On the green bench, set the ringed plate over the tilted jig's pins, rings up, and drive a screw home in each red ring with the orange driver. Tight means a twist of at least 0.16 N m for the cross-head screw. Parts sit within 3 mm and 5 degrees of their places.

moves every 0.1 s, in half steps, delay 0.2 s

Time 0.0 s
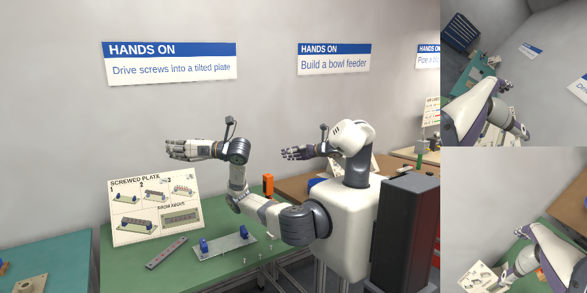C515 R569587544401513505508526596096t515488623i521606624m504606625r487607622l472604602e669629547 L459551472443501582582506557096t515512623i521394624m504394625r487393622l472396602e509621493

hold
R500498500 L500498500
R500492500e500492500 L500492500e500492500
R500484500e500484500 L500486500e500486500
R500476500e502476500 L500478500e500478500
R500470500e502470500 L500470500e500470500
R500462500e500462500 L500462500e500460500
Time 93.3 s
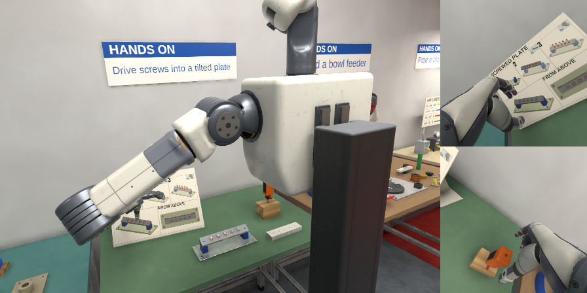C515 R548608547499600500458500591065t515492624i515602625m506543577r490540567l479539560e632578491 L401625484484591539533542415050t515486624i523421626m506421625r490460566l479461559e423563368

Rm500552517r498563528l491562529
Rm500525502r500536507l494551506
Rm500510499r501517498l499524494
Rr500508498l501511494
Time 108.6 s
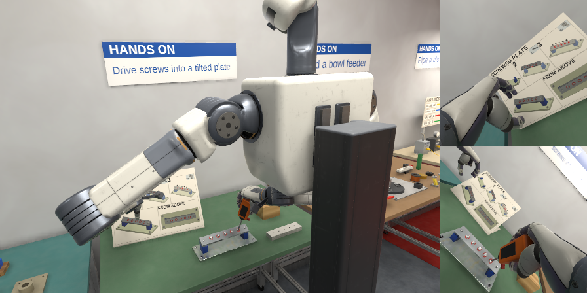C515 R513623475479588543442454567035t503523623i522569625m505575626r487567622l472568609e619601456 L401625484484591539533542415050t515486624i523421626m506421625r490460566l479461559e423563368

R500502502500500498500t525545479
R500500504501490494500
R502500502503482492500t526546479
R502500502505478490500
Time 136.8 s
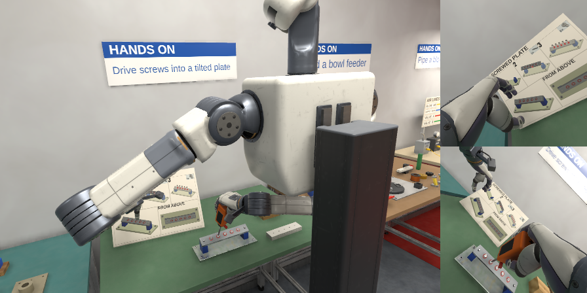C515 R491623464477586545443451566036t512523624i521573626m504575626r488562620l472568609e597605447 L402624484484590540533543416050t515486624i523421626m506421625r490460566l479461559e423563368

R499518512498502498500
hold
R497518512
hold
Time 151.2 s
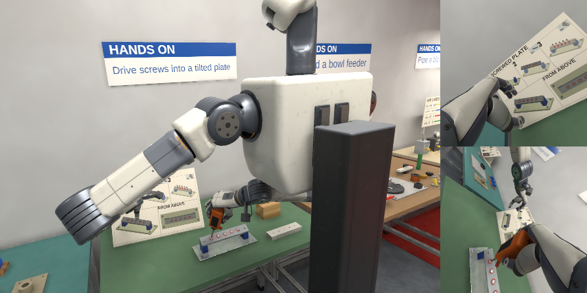C515 R485623461475587542408465517035t522522624i521573626m503572625r488565622l472568609e597602467 L401625485484591539533542415050t515486624i523421626m506421625r490460566l479461559e423563368

Rt500544480r500503500
Rt499544480r500502500
Rt499544481r500498499
R502500502r500495498
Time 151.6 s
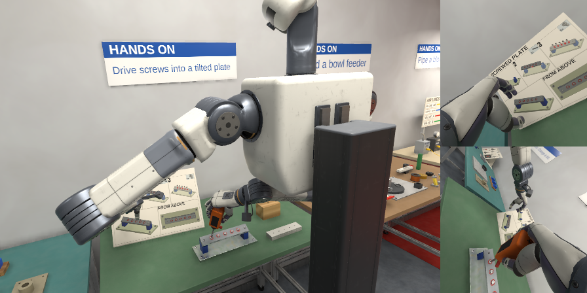C515 R485622461475587542407466516035t521522624i521573626m503572625r488564621l472568609e597602467 L401625484484591539533542415050t515486624i523421626m506421625r490460566l479461559e423563368

R500502502
R500504502500498498500t500543481m502485495r500498500
R500502502502496498500
R500500500502494498500t500543481r500502501
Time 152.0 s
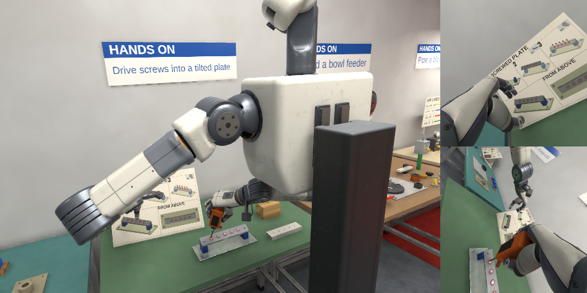C515 R486623461475587542408466516035t518523624i521573626m503573625r488561620l472568609e597602467 L401625484484591539533542415050t515486624i523421626m506421625r490460566l479461559e423563368

R500498500502494498500r500504501
R502494498
R502492498500496498500m500483494r500501500
Rr500497499
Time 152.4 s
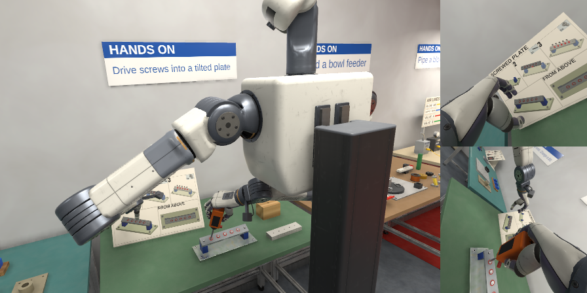C515 R485623461475587542406467513036t514523624i522573626m504575626r487563621l472568609e597601468 L401625484484591539533542415050t515486624i523421626m506421625r490460566l479461559e423563368

hold
hold
R506490501500504500500m501482494r500501500
R512484505498508500500e502498502
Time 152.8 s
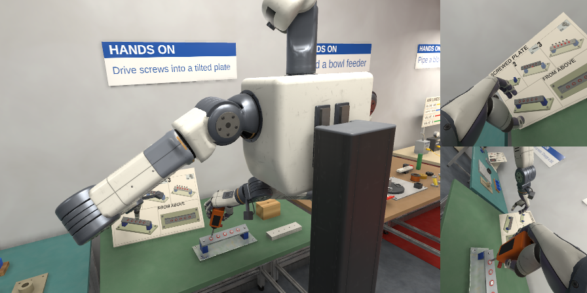C515 R486622461475588541406468511036t513523624i522573626m504575626r487562620l472568609e597601469 L401625484484591539533542415050t515486624i523421626m506421625r490460566l479461559e423563368

R521474516494514501500
R531470529490520501500r500498500
R544466548486528501500
R554468564484534501500
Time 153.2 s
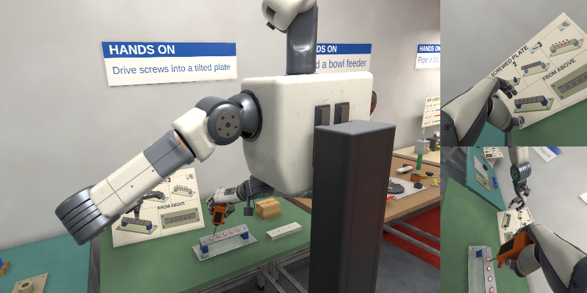C515 R488619463477589541407468518036t513523624i522573626m504575626r487563620l472568609e598601469 L401625484484591539533542415050t515486624i523421626m506421625r490460566l479461559e423563368

R561472577484534499500r500503501
R566476587486532499500e544488520
R566478593486530499500e549482530
R567482599488530501500r501500500e551478532
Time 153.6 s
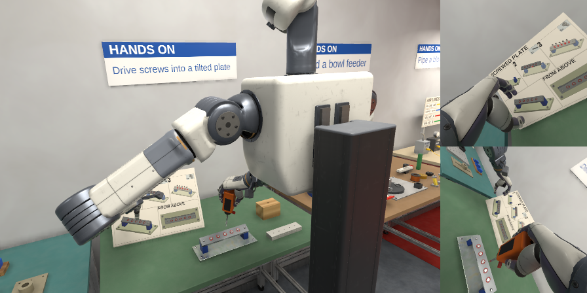C515 R499613476485593535414471541036t513523624i522573626m504575626r487563621l472568609e604600469 L401625484484591539533542416050t515486624i523421626m506421625r490460566l479461559e423563368

R567484597488528501500
R567488597488528501500r500498499
R565488597488526501500
R565492599488526499500
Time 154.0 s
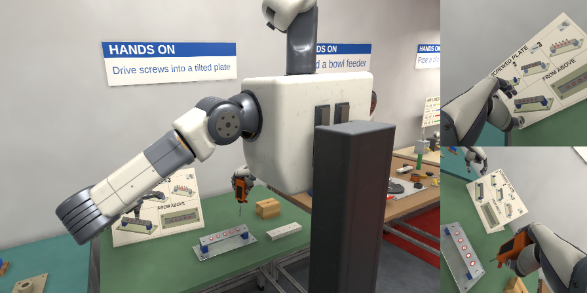C515 R513610494491595528424475560036t513523624i522572626m504575626r488564621l472568609e614596475 L401625484484591539533542415050t515486624i523421626m506421625r490460566l479461559e423563368

R565494599488526499500e545466530
R565496599488526501500e541466531
R565496601488528501500e538468527
R565498601488530501500e530472522
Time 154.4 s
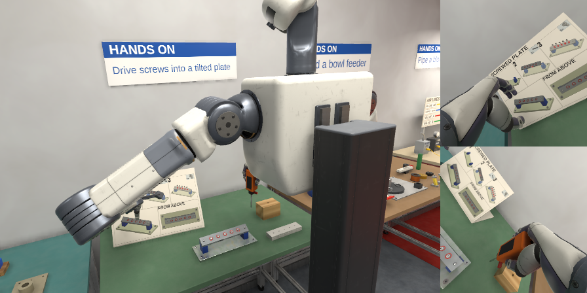C515 R526609514495598521436481574036t513523624i522573626m504575626r487563621l472568609e623591480 L401625484484591539533542415050t515486624i523421626m506421625r490460566l479461559e423563368

R563500597488532499500e520476520
R560506595486532499500
R553510584486530501500
R544512570488526501500
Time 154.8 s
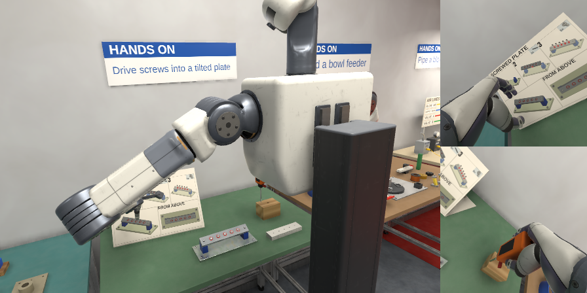C515 R539610533498599513452488587036t513523624i522573626m504575626r487563621l472568609e630585485 L401625484484591539533542415050t515486624i523421626m506421625r490460566l479461559e423563368

R530510550494518501500
R521508530496510500500
R509504513
hold
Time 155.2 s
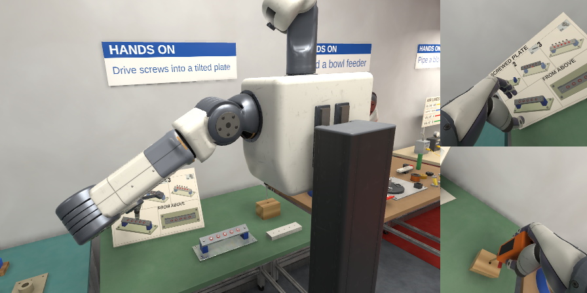C515 R547612546499600505467494594036t512523624i522573626m504575626r487563621l472568609e631583487 L401625485484591539533542415050t515486624i523421626m506421625r490460566l479461559e423563368

R500498500
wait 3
Rm500481493r500500501
hold
hold
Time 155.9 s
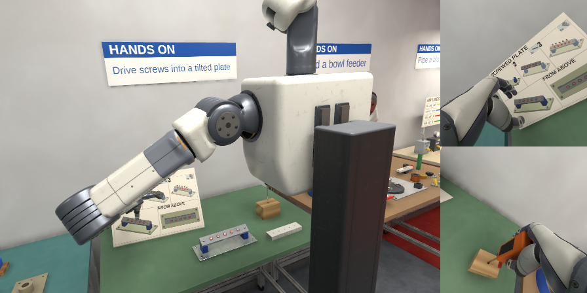C515 R547613547499600505467495594036t512523624i522573626m504575626r487563621l472568609e631582487 L401625484484591539533542415050t515486624i523421626m506421625r490460566l479461559e423563368

R502502498500502498500r500504501
R502508498500504498500
R502514498
R502518498500502500500r500498499
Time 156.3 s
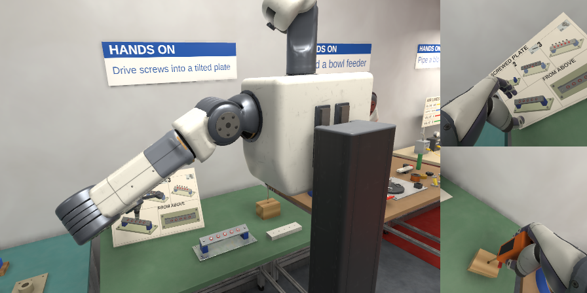C515 R548614546499600505468495595036t512523624i522573626m504575626r487565622l472568609e631582487 L401625484484591539533542415050t515486624i523421626m506421625r490460566l479461559e423563368

R500516498r500495498
R500512500
R500504500
Rr500501500
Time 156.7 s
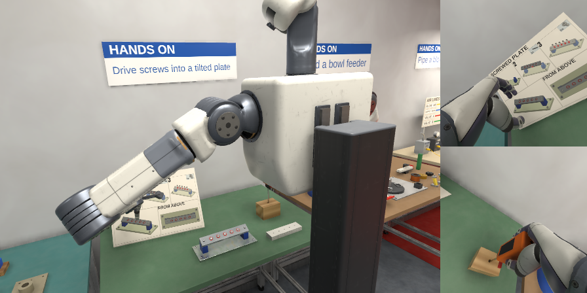C515 R548617546500600505469495595036t513523624i522573626m504575626r487563621l472568609e631584486 L401625484484591539533542415050t515486624i523421626m506421625r490460566l479461559e423563368

hold
hold
R500510500r501499500
R500524500
R500544498
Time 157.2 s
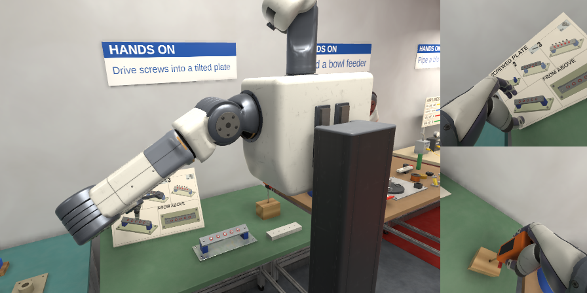C515 R548618546500600505469495595036t512523624i522573626m504575626r487564621l472568609e631584485 L401625484484591539533542415050t515486624i523421626m506421625r490460566l479461559e423563368

R500554498
R500554500
R500546500r500501500
R500530498e499502494
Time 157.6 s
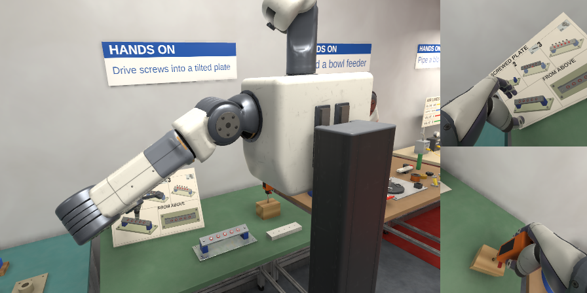C515 R548627546500600505469495595036t513523624i522573626m504575626r488563621l472568609e630586483 L401625484484591539533542415050t515486624i523421626m506421625r490460566l479461559e423563368

R500516498
Rr500498500
hold
hold
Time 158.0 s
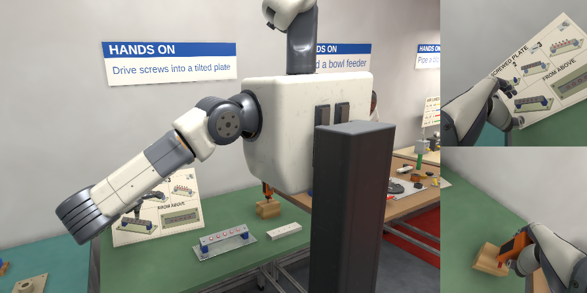C515 R548632546499600505469495595036t512523624i522573626m504575626r488564621l472568609e630587481 L401625484484591539533542415050t515486624i523421626m506421625r490460566l479461559e423563368

Rr500503501
hold
R502502500t502523494i499487497m500490497r500502500
Rt500499500i500499500m500499500r500498499
Rt500498500i500502500m500502500r500500499l500502500
Rt500497500i500504500m500504500r500503500l500505500
Rt501489499i500510499m500510499r500512500l500514500
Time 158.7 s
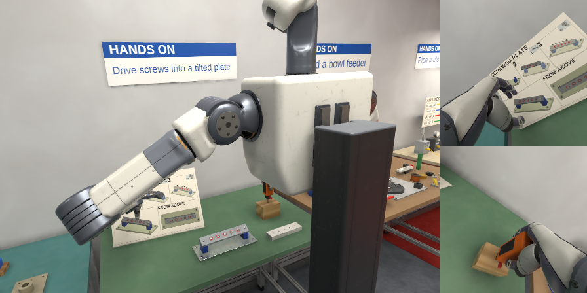C515 R548632546499600505469495595037t512522624i521573626m504576626r488564621l472568609e630587481 L401625484484591539533542415050t515486624i523421626m506421625r490460566l479461559e423563368

R500500500t502483499i500516499m500516499r500522501l500518500
Rt502488500i500510500m500509499
Rt501496501i500502500m501500500
Rr500503500
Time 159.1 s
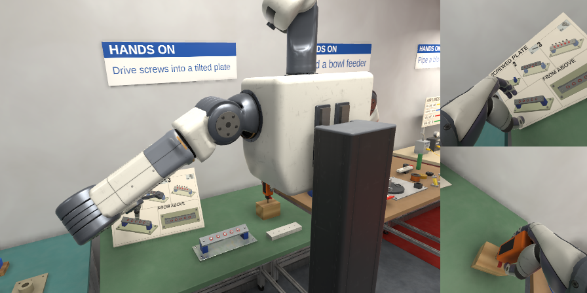C515 R548633546500600505469495595058t513511624i521583625m504586626r488576621l472582610e630587481 L401625484484591539533542415050t515486624i523421626m506421625r490460566l479461559e423563368

Rt501502500
Rm500499500
hold
hold
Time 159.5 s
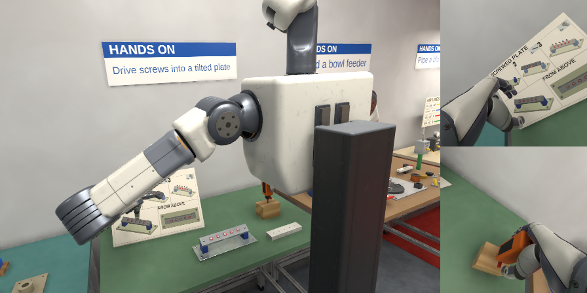C515 R548633546500600505469495595063t515508624i521586625m504586626r488586622l472588609e630587481 L401625484484591539533542415050t515486624i523421626m506421625r490460566l479461559e423563368

R500492500
R500482500
R500466500
R500454500
R498438502
R498426502
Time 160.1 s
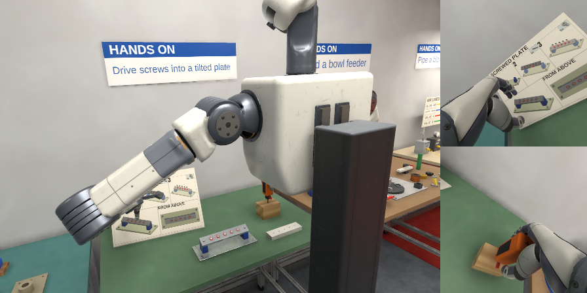C515 R548629546500600505469495595063t515508624i521586625m504586626r488586622l472588609e630586482 L401625484484591539533542415050t515486624i523421626m506421625r490460566l479461559e423563368

R497414506
R495408510500500500500
R493398515502500502500e490474543
R493392515504498502500
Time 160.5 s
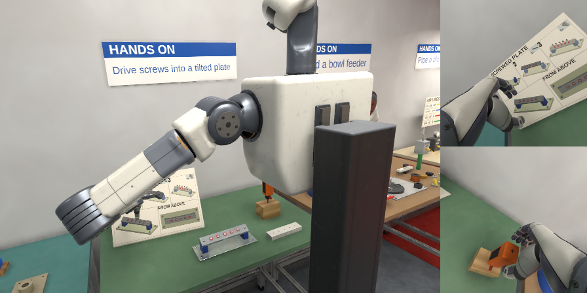C515 R548615547499600505469495595063t515508624i521586625m504586626r488586622l472588609e630583486 L401625484484591539533542415050t515486624i523421626m506421625r490460566l479461559e423563368

R497396506510492505500
R502410496515488507500
R512444479521484510500
R521480460525482512500
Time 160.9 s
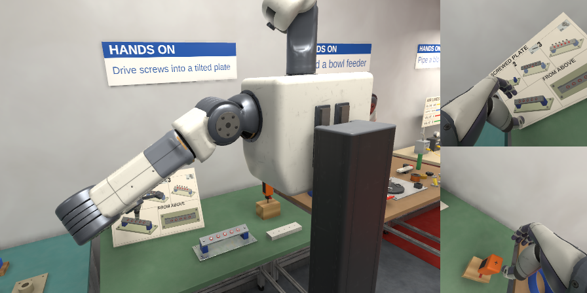C515 R546595549497600509467491594063t515508624i521586625m504586626r488586622l472588609e629578494 L401625484484591539533542415050t515486624i523421626m506421625r490460566l479461559e423563368

R531524441527480514500
R534552431527480514500
R534566429523482512500
R531558435519486510500
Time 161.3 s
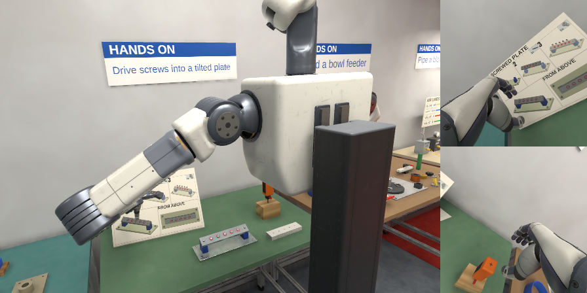C515 R549589543488596524458474587063t515508624i521586625m504586626r488586622l472588609e641576486 L401625484484591539533542415050t515486624i523421626m506421625r490460566l479461559e423563368

R522542452513490507500
R513528467506494503500
R507514485e515490483
hold
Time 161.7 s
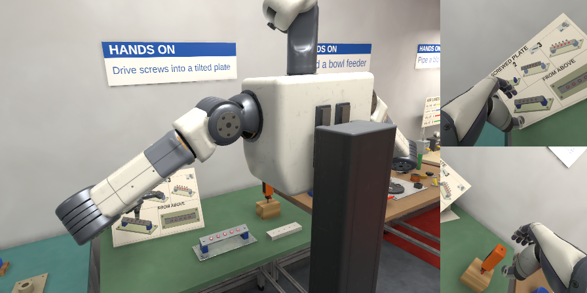C515 R555600531479591535452459578063t515508624i521586625m504586626r488586622l472588609e656573468 L401624484484591539533542416050t515486624i523421626m506421625r490460566l479461559e423563368

R500502500500500500500
R500500500
hold
hold
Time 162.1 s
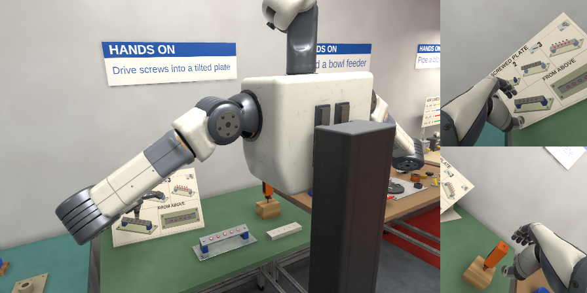C515 R556601529478591536452458577063t515508624i521586625m504586626r488586622l472588609e658572466 L401625484484591539533542415050t515486624i523421626m506421625r490460566l479461559e423563368

hold
hold
hold
hold
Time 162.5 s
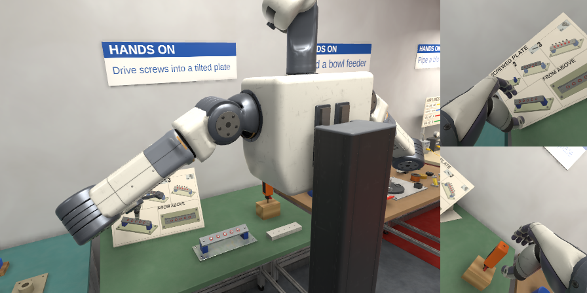C515 R556601529478591536452458577063t515508624i521586625m504586626r488586622l472588609e658572466 L401625484484591539533542415050t515486624i523421626m506421625r490460566l479461559e423563368

hold
hold
hold
hold
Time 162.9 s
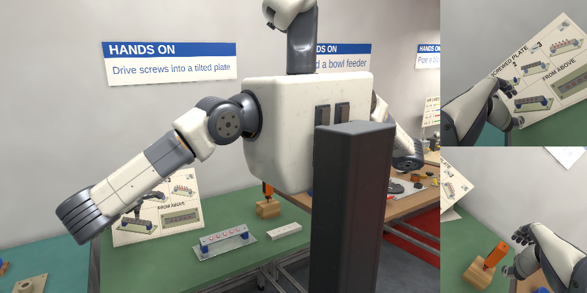C515 R556601529478591536452458577063t515508624i521586625m504586626r488586622l472588609e658572466 L401625484484591539533542415050t515486624i523421626m506421625r490460566l479461559e423563368

done
